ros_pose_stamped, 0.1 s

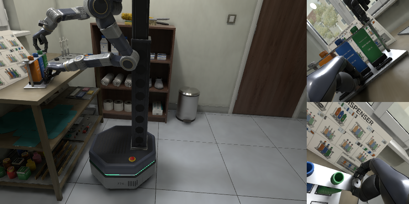R 521 -82 924, 0 0 -100, 99 -13 0, 23, tips 14 26 124, 23 64 125, 6 64 125, -10 43 56, -22 42 51. L 438 51 790, 58 -2 -82, -82 2 -58, 0, tips 12 -48 121, 21 -49 125, 4 -53 127, -12 -47 121, -28 -49 110. Base. Camera -144 1173 1199, -5 -89 -45, -100 3 5
right_pose: {position: {x: 0.5214, y: -0.0818, z: 0.9239}, orientation: {x: 0.751, y: 0.661, z: -0.001, w: 0.002}}
right_gripper: {position: 0.0229}
right_thumb: {thumb_x: 0.0144, thumb_y: 0.0260, thumb_z: 0.1244}
right_index: {index_x: 0.0231, index_y: 0.0642, index_z: 0.1251}
right_middle: {middle_x: 0.0059, middle_y: 0.0637, middle_z: 0.1247}
right_ring: {ring_x: -0.0097, ring_y: 0.0425, ring_z: 0.0559}
right_little: {little_x: -0.0219, little_y: 0.0420, little_z: 0.0509}
left_pose: {position: {x: 0.4383, y: 0.0509, z: 0.7898}, orientation: {x: -0.665, y: 0.683, z: -0.219, w: 0.208}}
left_gripper: {position: 0.0000}
left_thumb: {thumb_x: 0.0118, thumb_y: -0.0485, thumb_z: 0.1215}
left_index: {index_x: 0.0212, index_y: -0.0488, index_z: 0.1252}
left_middle: {middle_x: 0.0036, middle_y: -0.0528, middle_z: 0.1269}
left_ring: {ring_x: -0.0123, ring_y: -0.0467, ring_z: 0.1207}
left_little: {little_x: -0.0280, little_y: -0.0493, little_z: 0.1095}
base: {forward: 0.0000, left: 0.0000, turn_left: 0.000}

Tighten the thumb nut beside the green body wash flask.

right_pose: {position: {x: 0.5215, y: -0.0845, z: 0.9234}, orientation: {x: 0.588, y: 0.809, z: -0.002, w: 0.000}}
right_gripper: {position: 0.0342}
right_thumb: {thumb_x: 0.0143, thumb_y: 0.0205, thumb_z: 0.1234}
right_index: {index_x: 0.0231, index_y: 0.0717, index_z: 0.1251}
right_middle: {middle_x: 0.0059, middle_y: 0.0712, middle_z: 0.1247}
right_ring: {ring_x: -0.0097, ring_y: 0.0415, ring_z: 0.0589}
right_little: {little_x: -0.0219, little_y: 0.0405, little_z: 0.0534}
left_pose: {position: {x: 0.4377, y: 0.0508, z: 0.7863}, orientation: {x: -0.666, y: 0.683, z: -0.216, w: 0.207}}
left_thumb: {thumb_x: 0.0155, thumb_y: -0.0471, thumb_z: 0.1223}
left_index: {index_x: 0.0209, index_y: -0.0434, index_z: 0.1237}
left_middle: {middle_x: 0.0040, middle_y: -0.0469, middle_z: 0.1242}
left_ring: {ring_x: -0.0123, ring_y: -0.0468, ring_z: 0.1207}
left_little: {little_x: -0.0280, little_y: -0.0492, little_z: 0.1095}
base: {forward: -0.0001, left: -0.0001, turn_left: 0.000}
